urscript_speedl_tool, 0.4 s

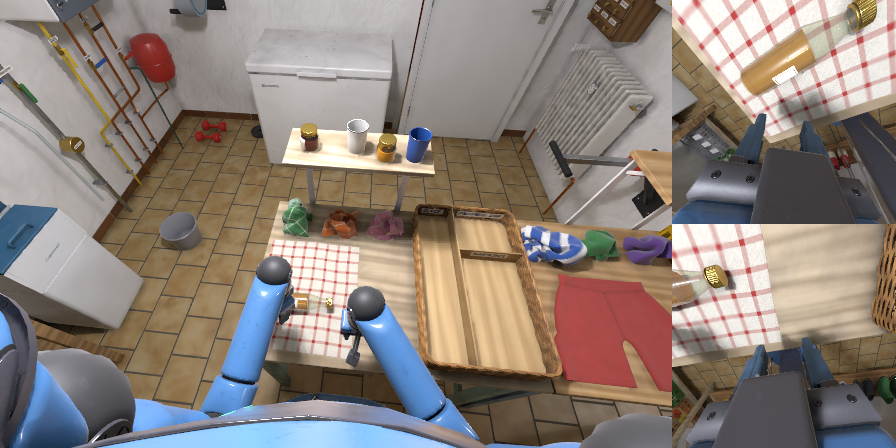R 60 803 216, -1 100 0, 100 1 -10, 50. L -166 811 282, -13 99 -5, 70 6 -71, 50. Base. Head 6 54. Camera 918, 0 81 58, 100 0 0

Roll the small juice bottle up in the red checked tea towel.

speedl(in_tool([-0.019, -0.043, 0.027, 0.00, 0.00, 0.00]), a=5) # right
rq_move(119) # right
speedl(in_tool([-0.060, -0.006, 0.004, -0.14, 0.22, -0.61]), a=5) # left
rq_move(120) # left
set_base([0.000, 0.000, 0.000])
set_head([0.00, 0.00])
